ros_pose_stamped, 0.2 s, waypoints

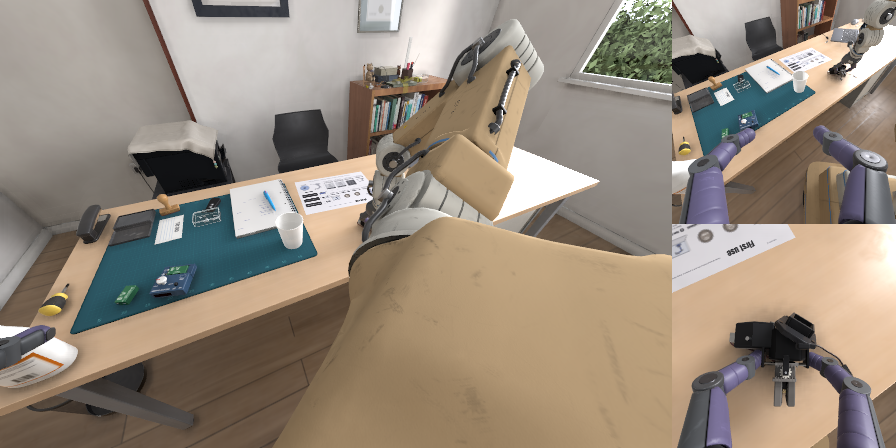R 126 -636 37, 7 -42 -90, -99 -17 0, 45, tips 0 -30 146, 0 32 146. L 375 -49 329, 14 -81 -58, -99 -17 -2, 67, tips 0 42 145, 0 -42 146. Camera 61 -80 529, 27 -69 -67, -93 -36 0
right_pose: {position: {x: 0.1257, y: -0.6359, z: 0.0372}, orientation: {x: 0.746, y: -0.629, z: 0.166, w: 0.142}}
right_gripper: {position: 0.0448}
right_thumb: {thumb_x: 0.0000, thumb_y: -0.0298, thumb_z: 0.1455}
right_index: {index_x: 0.0000, index_y: 0.0316, index_z: 0.1462}
left_pose: {position: {x: 0.3751, y: -0.0486, z: 0.3286}, orientation: {x: 0.675, y: -0.576, z: 0.356, w: 0.293}}
left_gripper: {position: 0.0672}
left_thumb: {thumb_x: 0.0000, thumb_y: 0.0423, thumb_z: 0.1455}
left_index: {index_x: 0.0000, index_y: -0.0415, index_z: 0.1465}

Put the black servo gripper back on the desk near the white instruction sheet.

right_pose: {position: {x: 0.1259, y: -0.6359, z: 0.0772}, orientation: {x: 0.749, y: -0.627, z: 0.164, w: 0.139}}
right_gripper: {position: 0.0303}
right_thumb: {thumb_x: 0.0000, thumb_y: 0.0036, thumb_z: 0.1308}
right_index: {index_x: 0.0000, index_y: -0.0165, index_z: 0.1223}
left_pose: {position: {x: 0.3750, y: -0.0485, z: 0.3286}, orientation: {x: 0.675, y: -0.576, z: 0.356, w: 0.293}}
left_gripper: {position: 0.0677}
left_thumb: {thumb_x: 0.0000, thumb_y: 0.0424, thumb_z: 0.1455}
left_index: {index_x: 0.0000, index_y: -0.0419, index_z: 0.1465}
